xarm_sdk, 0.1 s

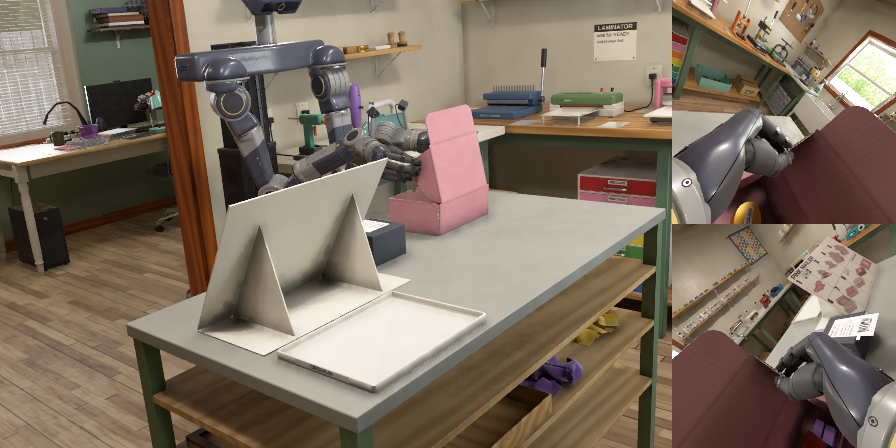R 597 -53 1033, 93 29 -23, 30 -95 1, 0, tips 15 40 123, 21 55 125, 4 54 126, -12 51 122, -27 50 108. L 598 155 1032, 92 -32 -24, -33 -94 -1, 0, tips 15 -39 124, 20 -54 126, 4 -53 126, -12 -49 121, -28 -50 109. Base. Camera 1645 -1496 1385, -66 70 -27, 74 66 -9
right.set_servo_cartesian([597.3, -53.3, 1032.7, 178.4, -76.6, 19.0])
right.set_gripper_position(0)
right.move_thumb(14.6, 39.7, 123.5)
right.move_index(21.1, 55.0, 125.4)
right.move_middle(3.6, 54.3, 126.1)
right.move_ring(-12.0, 50.5, 121.8)
right.move_little(-27.5, 49.7, 108.3)
left.set_servo_cartesian([597.9, 154.8, 1031.8, -177.7, -75.8, -21.4])
left.set_gripper_position(0)
left.move_thumb(15.2, -39.0, 123.8)
left.move_index(20.2, -54.3, 126.5)
left.move_middle(3.7, -53.3, 126.1)
left.move_ring(-12.4, -49.4, 121.3)
left.move_little(-27.7, -49.9, 109.3)
base.move(0.0, 0.0, 0.0)

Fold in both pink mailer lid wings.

right.set_servo_cartesian([584.6, -45.1, 1013.9, 182.4, -78.9, 17.1])
right.set_gripper_position(2)
right.move_thumb(14.6, 55.6, 117.5)
right.move_index(20.1, 41.0, 120.4)
right.move_middle(4.3, 46.2, 122.6)
right.move_ring(-11.4, 46.1, 119.8)
right.move_little(-27.6, 49.7, 108.3)
left.set_servo_cartesian([585.6, 146.9, 1012.1, -179.7, -78.4, -21.0])
left.move_thumb(13.8, -57.8, 115.9)
left.move_index(19.6, -38.3, 120.1)
left.move_middle(4.2, -47.5, 123.6)
left.move_ring(-11.6, -46.8, 120.2)
left.move_little(-27.6, -49.0, 109.1)
base.move(0.1, -0.1, 0.0)
